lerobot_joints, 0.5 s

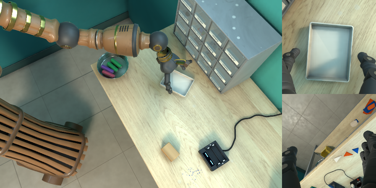R joints 54 0 61 0 -115 -90, 701 -236 1114, 0 0 -100, 0 100 0, 126, tips 0 -75 145, 23 74 147, 0 74 147, -23 74 147. L joints 30 20 60 29 -68 63, 706 404 919, 44 -12 -89, -26 -97 0, 117, tips 0 69 145, 23 -100 131, 0 -66 147, -23 -97 134. Torso joints 906. Camera 693 -69 1825, -13 37 -92, 96 26 -3
{"right_j1.pos": 53.6, "right_j2.pos": -0.1, "right_j3.pos": 61.4, "right_j4.pos": -0.1, "right_j5.pos": -115.1, "right_j6.pos": -90.1, "right_grip.pos": 100, "right_thumb_x.pos": 0.0, "right_thumb_y.pos": -75.3, "right_thumb_z.pos": 145.1, "right_index_x.pos": 23.0, "right_index_y.pos": 73.6, "right_index_z.pos": 146.7, "right_middle_x.pos": 0.0, "right_middle_y.pos": 73.6, "right_middle_z.pos": 146.7, "right_ring_x.pos": -23.0, "right_ring_y.pos": 73.6, "right_ring_z.pos": 146.7, "left_j1.pos": 30.4, "left_j2.pos": 20.4, "left_j3.pos": 60.1, "left_j4.pos": 29.5, "left_j5.pos": -67.6, "left_j6.pos": 62.8, "left_grip.pos": 93, "left_thumb_x.pos": 0.0, "left_thumb_y.pos": 68.7, "left_thumb_z.pos": 145.2, "left_index_x.pos": 23.0, "left_index_y.pos": -100.1, "left_index_z.pos": 131.4, "left_middle_x.pos": 0.0, "left_middle_y.pos": -66.5, "left_middle_z.pos": 147.1, "left_ring_x.pos": -23.0, "left_ring_y.pos": -96.6, "left_ring_z.pos": 134.3, "t1.pos": 906.0}

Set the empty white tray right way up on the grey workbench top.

{"right_j1.pos": 53.6, "right_j2.pos": -0.1, "right_j3.pos": 61.4, "right_j4.pos": -0.1, "right_j5.pos": -115.1, "right_j6.pos": -90.0, "right_grip.pos": 100, "right_thumb_x.pos": 0.0, "right_thumb_y.pos": -75.3, "right_thumb_z.pos": 145.1, "right_index_x.pos": 23.0, "right_index_y.pos": 73.6, "right_index_z.pos": 146.7, "right_middle_x.pos": 0.0, "right_middle_y.pos": 73.6, "right_middle_z.pos": 146.8, "right_ring_x.pos": -23.0, "right_ring_y.pos": 73.6, "right_ring_z.pos": 146.7, "left_j1.pos": 28.2, "left_j2.pos": 25.0, "left_j3.pos": 76.1, "left_j4.pos": 32.2, "left_j5.pos": -80.2, "left_j6.pos": 69.3, "left_grip.pos": 94, "left_thumb_x.pos": 0.0, "left_thumb_y.pos": 68.7, "left_thumb_z.pos": 145.1, "left_index_x.pos": 23.0, "left_index_y.pos": -102.7, "left_index_z.pos": 128.8, "left_middle_x.pos": 0.0, "left_middle_y.pos": -66.8, "left_middle_z.pos": 147.0, "left_ring_x.pos": -23.0, "left_ring_y.pos": -102.0, "left_ring_z.pos": 129.3, "t1.pos": 906.0}
